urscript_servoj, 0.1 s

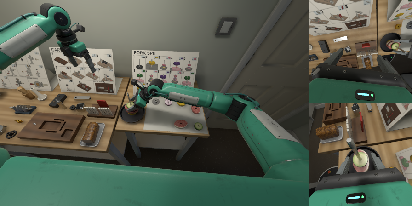R joints 66 14 -84 94 -102 48 -16, 523 179 91, -1 71 -71, 100 1 0, 66. L joints 91 60 -77 94 91 -104 15, 600 403 283, 0 0 -100, -33 -94 0, 110. Torso joints 698. Base. Head 5 52. Camera 131 8 622, 62 5 -79, 8 -100 0
servoj([1.1432, 0.2472, -1.4597, 1.6458, -1.7862, 0.8353, -0.2869]) # right
rq_move(102) # right
servoj([1.5871, 1.0471, -1.3461, 1.6393, 1.5954, -1.8093, 0.2582]) # left
rq_move(0) # left
set_torso([0.698])
set_base([0.000, 0.000, 0.0000])
set_head([0.0789, 0.9013])

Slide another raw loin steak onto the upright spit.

servoj([1.1468, 0.2661, -1.4552, 1.6652, -1.7802, 0.8401, -0.2867]) # right
servoj([1.5873, 1.0468, -1.3462, 1.6399, 1.5953, -1.8095, 0.2591]) # left
set_base([0.000, 0.000, 0.0003])
